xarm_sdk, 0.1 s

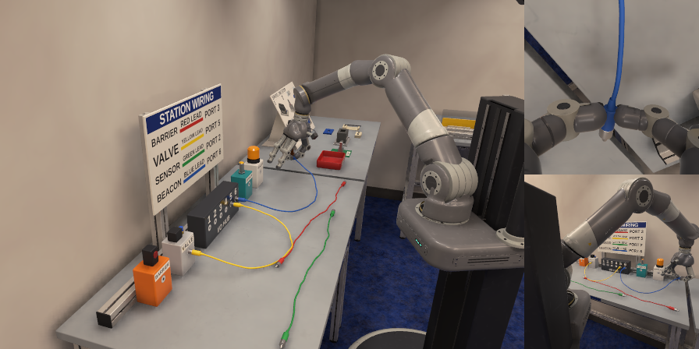R 404 -595 80, 14 -5 -99, 85 52 9, 6, tips 0 -17 157, 30 100 175, 0 12 159, -30 98 175. Base. Camera 694 1021 699, -9 -92 -39, -100 10 1
arm.set_servo_cartesian([403.6, -594.6, 80.4, 174.8, 6.4, 120.9])
arm.set_gripper_position(31)
arm.move_thumb(0.0, -16.8, 156.6)
arm.move_index(30.3, 100.0, 174.6)
arm.move_middle(0.0, 12.1, 158.9)
arm.move_ring(-30.3, 98.0, 175.4)
base.move(0.0, 0.0, 0.0)

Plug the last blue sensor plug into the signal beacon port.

arm.set_servo_cartesian([404.2, -551.8, 87.0, 165.4, 6.6, 132.2])
arm.set_gripper_position(0)
arm.move_thumb(0.0, -3.0, 148.3)
arm.move_index(30.3, 100.1, 174.6)
arm.move_middle(0.0, -10.1, 145.2)
arm.move_ring(-30.3, 98.4, 175.3)
